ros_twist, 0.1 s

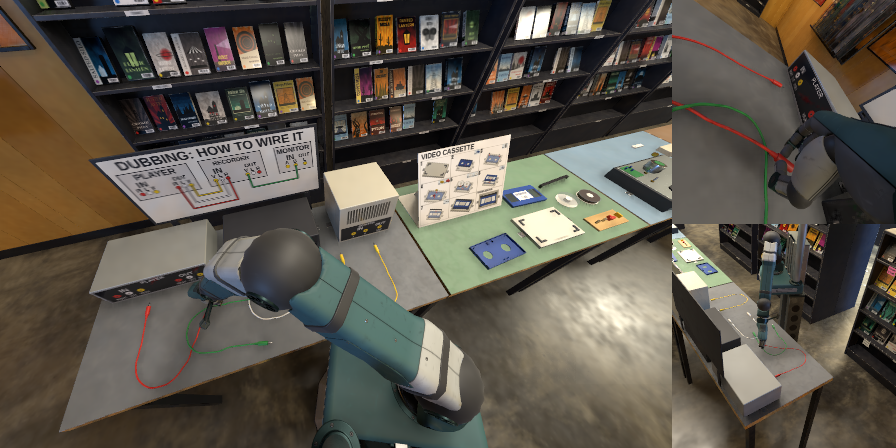R 225 601 25, 4 -1 -100, 23 97 0, 1, tips 18 34 106, 19 56 108, 6 44 65. Base. Head 6 52. Camera 15 181 750, 61 6 -79, 10 -100 0

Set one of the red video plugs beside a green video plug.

twist: {linear: {x: -0.003, y: -0.028, z: 0.002}, angular: {x: 0.00, y: 0.00, z: 0.00}}
gripper: {position: 0.000}
thumb: {thumb_x: 0.000, thumb_y: 0.000, thumb_z: 0.000}
index: {index_x: 0.000, index_y: 0.000, index_z: 0.000}
middle: {middle_x: 0.000, middle_y: 0.000, middle_z: 0.000}
cmd_vel: {linear: {x: 0.000, y: 0.000}, angular: {z: 0.00}}
head: {pan: 0.00, tilt: 0.00}
